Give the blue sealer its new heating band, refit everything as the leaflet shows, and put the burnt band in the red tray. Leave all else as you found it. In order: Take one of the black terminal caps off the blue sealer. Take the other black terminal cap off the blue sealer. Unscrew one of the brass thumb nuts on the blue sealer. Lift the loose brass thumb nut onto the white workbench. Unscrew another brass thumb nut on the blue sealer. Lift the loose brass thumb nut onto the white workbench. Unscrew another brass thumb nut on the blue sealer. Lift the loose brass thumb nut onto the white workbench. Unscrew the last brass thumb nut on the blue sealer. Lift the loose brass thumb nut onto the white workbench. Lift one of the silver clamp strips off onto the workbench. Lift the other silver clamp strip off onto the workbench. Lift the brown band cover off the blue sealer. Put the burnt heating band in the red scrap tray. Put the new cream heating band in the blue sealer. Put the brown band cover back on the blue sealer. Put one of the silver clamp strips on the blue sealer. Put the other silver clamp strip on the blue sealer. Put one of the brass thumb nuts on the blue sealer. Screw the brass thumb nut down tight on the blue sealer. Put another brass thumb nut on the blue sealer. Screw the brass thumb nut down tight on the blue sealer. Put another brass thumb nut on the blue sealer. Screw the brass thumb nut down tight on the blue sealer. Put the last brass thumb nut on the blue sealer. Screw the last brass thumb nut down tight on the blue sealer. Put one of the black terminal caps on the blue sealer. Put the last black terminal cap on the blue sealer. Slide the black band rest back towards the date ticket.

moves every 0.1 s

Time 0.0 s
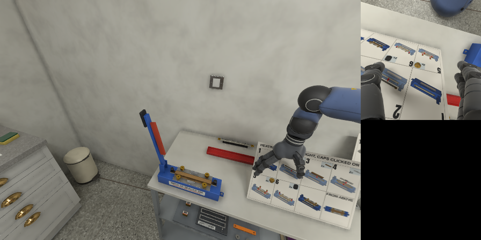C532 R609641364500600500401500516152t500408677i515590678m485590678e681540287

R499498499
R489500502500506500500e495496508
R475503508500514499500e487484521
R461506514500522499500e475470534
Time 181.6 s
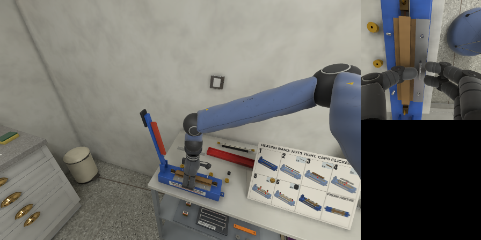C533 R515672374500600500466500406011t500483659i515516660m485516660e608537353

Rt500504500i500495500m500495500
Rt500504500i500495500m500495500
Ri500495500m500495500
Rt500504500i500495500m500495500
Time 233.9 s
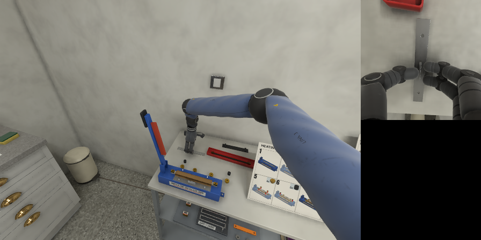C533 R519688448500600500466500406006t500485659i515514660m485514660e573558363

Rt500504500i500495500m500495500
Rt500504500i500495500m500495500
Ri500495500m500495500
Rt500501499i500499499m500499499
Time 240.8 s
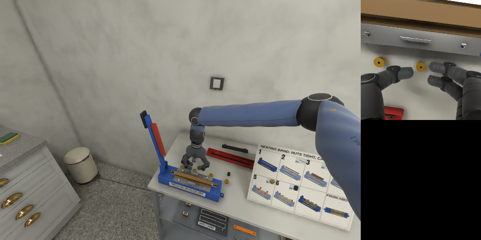C533 R522683405500600499405501532028t500474659i515525661m485525660e608558355

hold
R500499499501500500500
R499500499
hold
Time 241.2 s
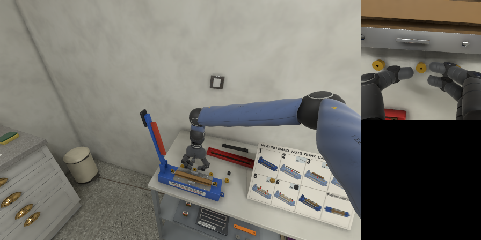C533 R522683405500600500406500534028t500474659i515525661m485525660e608557355

R499503499
R500511499
R500512499
hold
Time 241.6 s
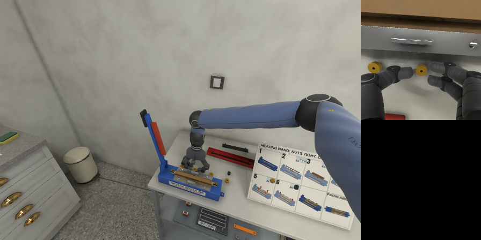C533 R522687405500600500406500534028t500474659i515525661m485525660e608560355

hold
hold
hold
R499499499t500506499i500495499m500496500
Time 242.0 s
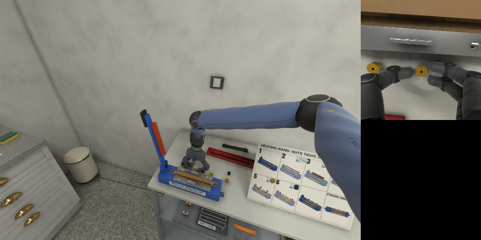C533 R522687405500600500406500534028t500474659i515525661m485525660e608560355

Ri500494499m500495500
Rt500506500m500495500
Ri500495500m500495500
Ri500495500m500495500
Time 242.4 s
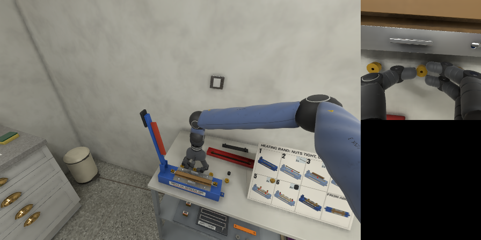C533 R522687405500600500406500534015t500481659i515518660m485519660e608560354

Rt500502500i500495500m500495500
Rt500497500i500495500m500495500
Rt500500499i500499499m500499499
Rt500503497i500498498m500498498
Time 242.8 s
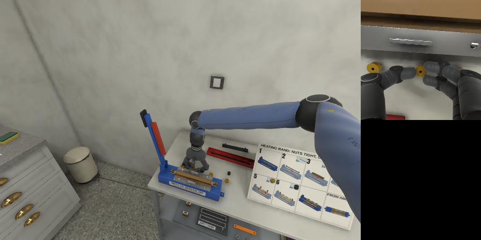C533 R522687405500600500406500534013t500479659i515515660m485515660e608560355

Rt500507496i500497498m500497498
Rt500508496i500496498m500496498
Rt500508497i500495498m500495498
R499498499
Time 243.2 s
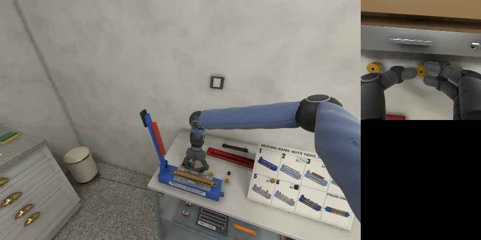C533 R522687405500600500406500534012t500481658i515516660m485516660e608560354

Ri500494497
R499497500m500494497
hold
R499497499
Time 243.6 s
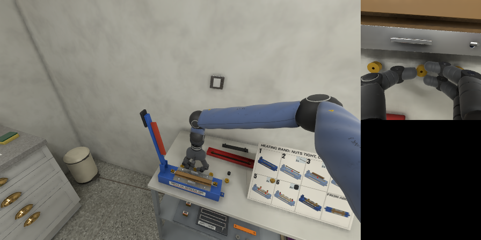C533 R522687405500600500406500534012t500481659i515516660m485516660e608560354

R499496499
R499494499500499500500
R499489499500495500500
R499485499500489500500
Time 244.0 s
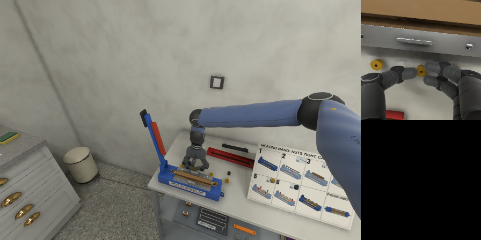C533 R522683405500600500404500529012t500481659i515516660m485516660e609558354

R499480500500474499500e497480501
R499478499500459499500e495473501
R498476499499453500500e495470500
R499476500499452500500e496471499
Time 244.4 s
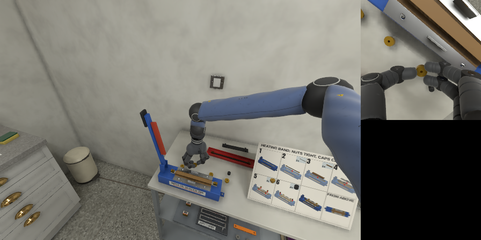C533 R522674405500600500405500468012t500481659i515516660m485516660e608546354

R499476500500451500500e493470499
R499477498500451499500e494470498
R497479497500450500500e492472498
R495481496499449500500
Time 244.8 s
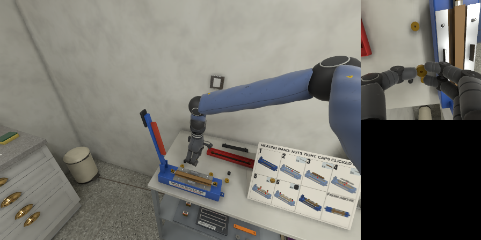C533 R522665404500600500455500411012t500481659i515516660m485516660e605532353

R492485493499450499500
R490488490500450499500e486476499
R488491487500448500500e485477499
R485494484500447500500e484480499
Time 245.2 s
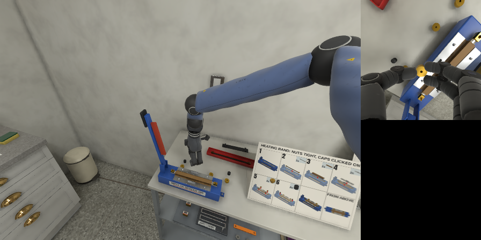C533 R518661400500600500533500406012t500481659i515516660m485516660e599520352

R483497482499447500500e482482500
R482499481499446500500e480482500
R483498482500446500500e479481499
R482499481500446500500e478482499
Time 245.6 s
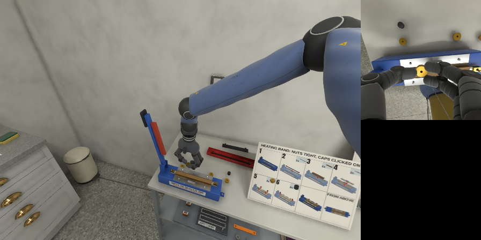C533 R510661392500600500592500462012t500481659i515516660m485516660e590511352

R483498482499447500500e477482498
R483498482499447500500e476483498
R482499481500446500500e475484498
R483500483500446500500e474484497
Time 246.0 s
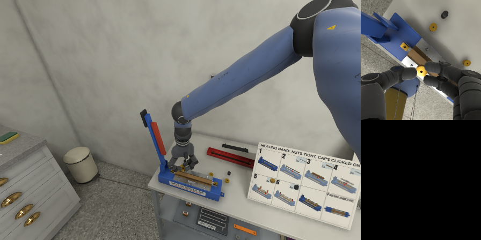C533 R503661384500600500590500543012t500481659i515516660m485516660e578502351

R486502484499450500500e482495500
R490504489499458500500e496506503
R494504493500470500500e499508504
R498502497500486500500e498504502
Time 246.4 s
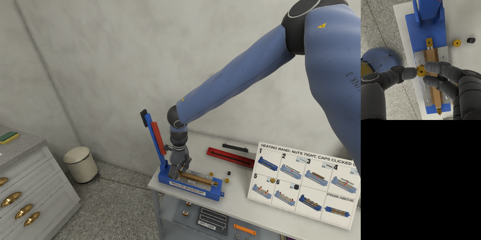C533 R499663380500600500554500584012t500481659i515516660m485516660e573501351

hold
hold
hold
R496503499
R494508498
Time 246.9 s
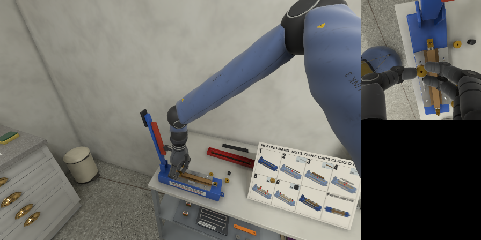C533 R499663380500600500554500584012t500481659i515516660m485516660e573501351

R495509498
R498508499
R499507499
R499505499
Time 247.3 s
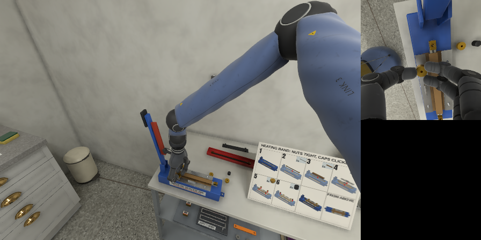C533 R498668379500600500554500584012t500481659i515516660m485516660e571504353

R499503499
R499503500
R499503500
R499503499
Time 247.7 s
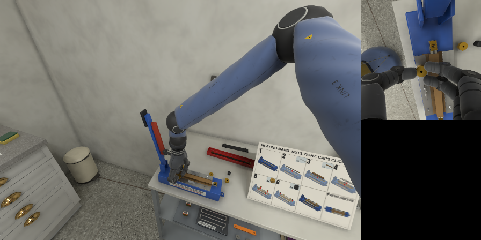C533 R498670380500600500554500584012t500481659i515516660m485516660e571506354

hold
R498499499i500493497m500492497
hold
hold
R498500499500520500500
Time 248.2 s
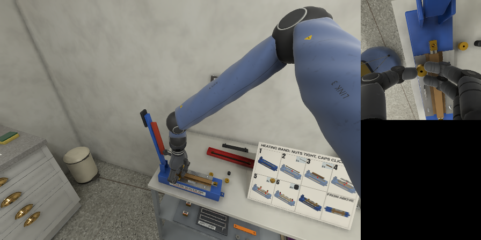C533 R498670380500600500554500584011t500482658i515515660m485516661e571506354

R498500499500541500500
R499500499500548500500e517520505
R499500499501549500500
R499500499501549500500
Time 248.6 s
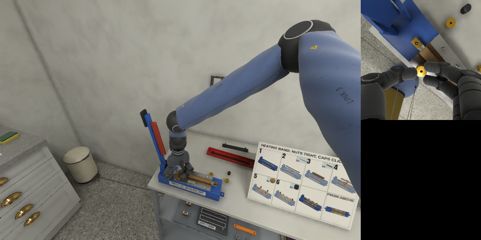C533 R498670380500600500595500532011t500482659i515515660m485516661e578514355

R499500499500549500500e516519504
R500500499500549500500
R499500499500549500500
R500500498500549500500e513521503
